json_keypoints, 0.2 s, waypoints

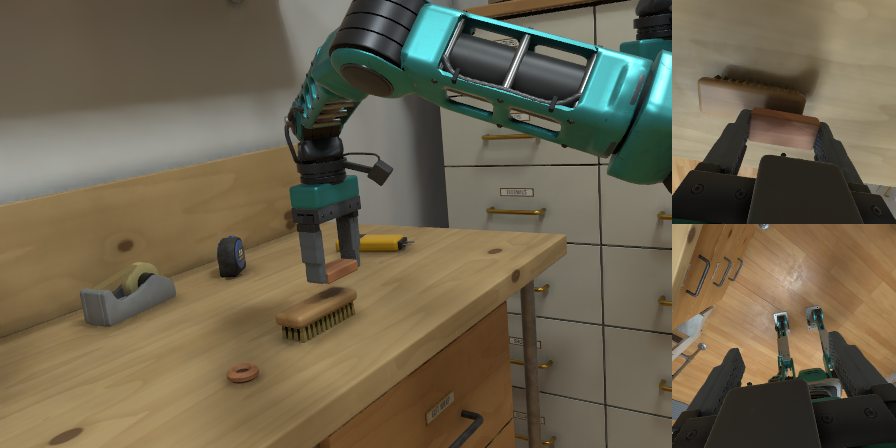R 406 56 216, 0 0 -100, 0 -100 0, 94. L 472 513 76, 0 0 -100, 71 -71 0, 69. Camera -437 601 327, 97 -10 -20, -13 -99 -11
{"right": {"points": [405.8, 55.4, 336.0, 405.8, 112.6, 216.0, 405.7, -1.4, 215.9]}, "left": {"points": [471.4, 513.8, 195.8, 503.2, 481.9, 76.0, 440.2, 544.8, 75.7]}}

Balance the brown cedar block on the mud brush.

{"right": {"points": [405.7, 55.5, 336.1, 405.8, 112.6, 216.1, 405.7, -1.4, 216.1]}, "left": {"points": [451.5, 539.1, 193.8, 479.5, 510.9, 73.8, 422.9, 567.4, 73.9]}}
